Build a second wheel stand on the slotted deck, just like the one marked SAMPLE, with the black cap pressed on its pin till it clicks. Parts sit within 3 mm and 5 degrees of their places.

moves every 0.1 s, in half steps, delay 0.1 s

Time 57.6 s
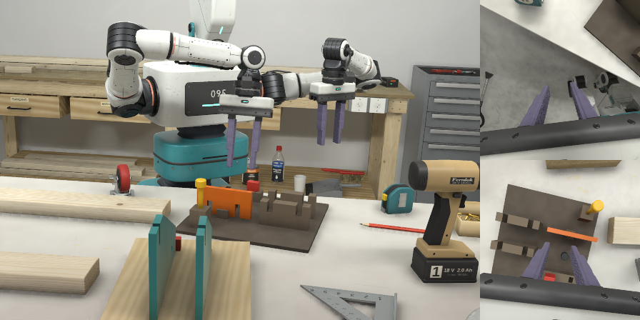C516 R504607601494597478403500522046e436531597 L567604662500600500413500452046e602561724

R530544592498506499500e570492535
R522544573498504499500
R516536550500502500500
R511526531500502500500
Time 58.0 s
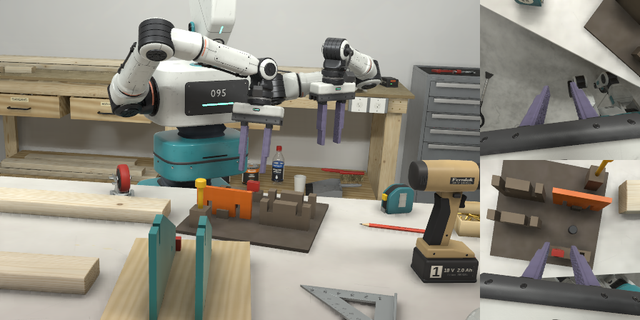C516 R511616621493597475404500527046e452530604 L567604662500600500413500452046e603561724

R508514514
R502504504
hold
R500500500
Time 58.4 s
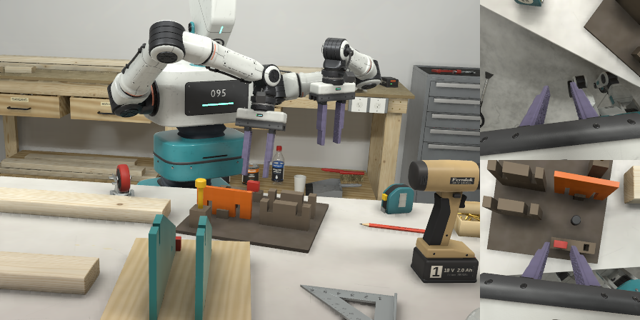C516 R513620625492597475404499528046e456531606 L567605662500600500413500452046e602561724

R500504500
R499518494
R496532491
R497536489
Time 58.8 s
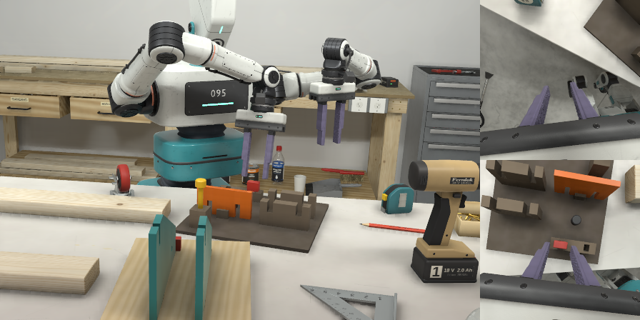C516 R513621625492597475404499528046e457532605 L567604662500600500413500452046e602561724

R498534492500500500460
R499520494500500500460
R498506499500500500460
R500500500500500500465
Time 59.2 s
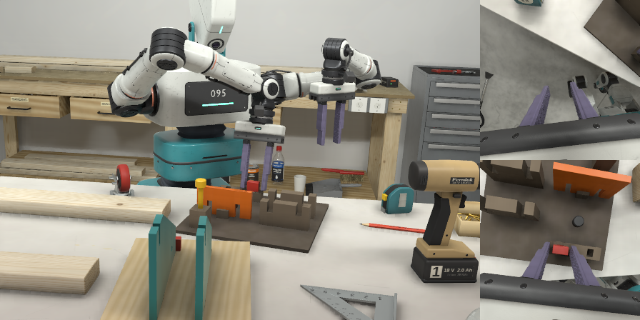C516 R512628623492597475404499528035e458535604 L567605662500600500413500452046e602561724

R500496500
R500478500
R498460499
R497456493
